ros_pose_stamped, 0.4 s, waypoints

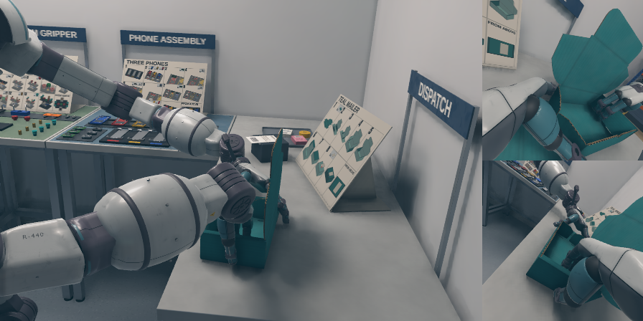R 725 -100 882, 7 7 -100, 24 97 8, 34, tips 21 29 153, 30 84 154, 5 84 154. L 760 105 881, -26 -83 -50, -96 29 2, 119, tips 33 24 148, 32 -158 138, 6 -165 146. Base. Camera 706 -994 1447, 2 93 -36, 100 -1 4
right_pose: {position: {x: 0.7254, y: -0.0997, z: 0.8825}, orientation: {x: 0.124, y: 0.991, z: 0.037, w: 0.029}}
right_gripper: {position: 0.0342}
right_thumb: {thumb_x: 0.0215, thumb_y: 0.0293, thumb_z: 0.1530}
right_index: {index_x: 0.0298, index_y: 0.0839, index_z: 0.1539}
right_middle: {middle_x: 0.0055, middle_y: 0.0839, middle_z: 0.1544}
left_pose: {position: {x: 0.7603, y: 0.1051, z: 0.8809}, orientation: {x: 0.517, y: -0.694, z: 0.291, w: 0.407}}
left_gripper: {position: 0.1190}
left_thumb: {thumb_x: 0.0331, thumb_y: 0.0237, thumb_z: 0.1475}
left_index: {index_x: 0.0321, index_y: -0.1582, index_z: 0.1384}
left_middle: {middle_x: 0.0056, middle_y: -0.1651, middle_z: 0.1456}
base: {forward: 0.0000, left: 0.0000, turn_left: 0.000}

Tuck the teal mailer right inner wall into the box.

right_pose: {position: {x: 0.7243, y: -0.1053, z: 0.9022}, orientation: {x: 0.119, y: 0.975, z: 0.183, w: 0.046}}
right_gripper: {position: 0.0105}
right_thumb: {thumb_x: 0.0225, thumb_y: 0.0423, thumb_z: 0.1507}
right_index: {index_x: 0.0299, index_y: 0.0779, index_z: 0.1524}
right_middle: {middle_x: 0.0055, middle_y: 0.0788, middle_z: 0.1530}
left_pose: {position: {x: 0.7593, y: 0.1034, z: 0.8800}, orientation: {x: 0.517, y: -0.695, z: 0.288, w: 0.408}}
left_thumb: {thumb_x: 0.0336, thumb_y: 0.0164, thumb_z: 0.1508}
left_index: {index_x: 0.0323, index_y: -0.1540, index_z: 0.1417}
left_middle: {middle_x: 0.0056, middle_y: -0.1652, middle_z: 0.1450}
